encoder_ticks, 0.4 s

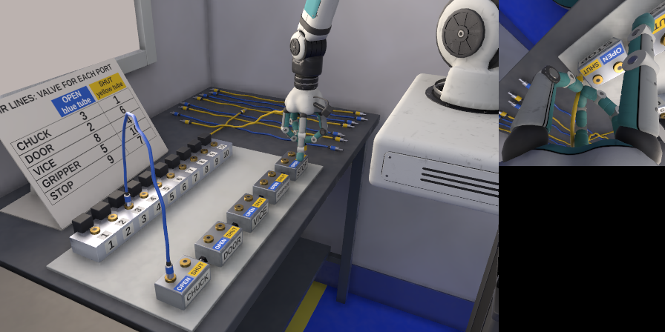R joints 33 41 116 1 23 -35, 439 -248 941, 0 1 -100, 100 1 0, 2, tips 0 -12 133, 100 -33 140, 6 3 132, -5 6 132, -89 -29 145. Torso joints 840. Base. Camera 56 757 1442, 42 -77 -47, -88 -47 -1
2429,2509,3373,2059,2313,1653,2,0,-12,133,100,-33,140,6,3,132,-5,6,132,-89,-29,145,840,0,0,2048

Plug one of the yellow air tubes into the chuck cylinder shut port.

2431,2509,3373,2060,2313,1650,0,0,-5,128,100,-33,140,1,1,129,-1,1,129,-90,-30,145,840,0,0,2048
